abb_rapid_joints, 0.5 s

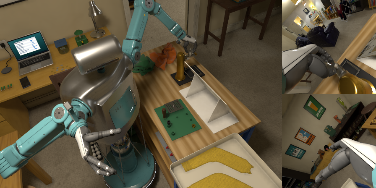R joints 31 103 25 137 -115 77 -12, 408 -357 642, 93 37 0, 35 -89 -29, 96, tips 15 -12 123, 21 106 124, 4 106 125. L joints 15 134 -71 108 58 1 81, 242 672 237, 1 0 -100, -76 -65 -1, 26, tips 16 -26 124, 24 -68 125, 6 -67 125. Torso joints 372. Base. Camera 695 -556 1223, -42 54 -73, 85 51 -11
T_ROB_R: MoveAbsJ [31.0,102.6,24.6,137.4,-114.6,76.9,-11.9], vmax, fine, tool0;
T_ROB_R: g_MoveTo 96.0;
T_ROB_R: Set_thumb [15.0,-11.9,123.1];
T_ROB_R: Set_index [21.2,105.6,124.3];
T_ROB_R: Set_middle [4.0,106.2,125.3];
T_ROB_L: MoveAbsJ [15.0,133.6,-71.3,107.8,57.5,0.7,80.9], vmax, fine, tool0;
T_ROB_L: g_MoveTo 26.1;
T_ROB_L: Set_thumb [15.7,-26.1,124.0];
T_ROB_L: Set_index [23.6,-67.6,125.3];
T_ROB_L: Set_middle [6.2,-67.0,125.1];
Set_torso [372.1];
Set_base [0.0,0.0,0.0];

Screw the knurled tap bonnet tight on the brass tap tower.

T_ROB_R: MoveAbsJ [31.0,102.4,24.4,137.4,-114.7,77.0,-12.0], vmax, fine, tool0;
T_ROB_L: MoveAbsJ [2.5,121.7,-69.1,74.4,24.9,58.6,64.3], vmax, fine, tool0;
T_ROB_L: g_MoveTo 11.3;
T_ROB_L: Set_thumb [17.3,-52.3,114.8];
T_ROB_L: Set_index [21.7,-53.2,121.1];
T_ROB_L: Set_middle [5.9,-54.0,119.8];
Set_base [-0.1,-0.2,0.0];
